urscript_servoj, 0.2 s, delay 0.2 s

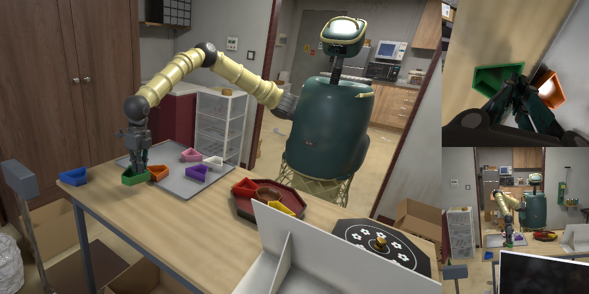R joints 126 33 31 74 -48 -68 -88, 894 -383 82, 0 0 -100, -97 -25 0, 2. Torso joints 530. Camera 1378 352 565, -73 -55 -40, -63 77 9
servoj([2.1963, 0.5734, 0.5380, 1.2965, -0.8369, -1.1781, -1.5272])
rq_move(250)
set_torso([0.530])

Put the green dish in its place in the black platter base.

servoj([2.2867, 0.5484, 0.5215, 1.4027, -0.8156, -1.1813, -1.3758])
rq_move(255)
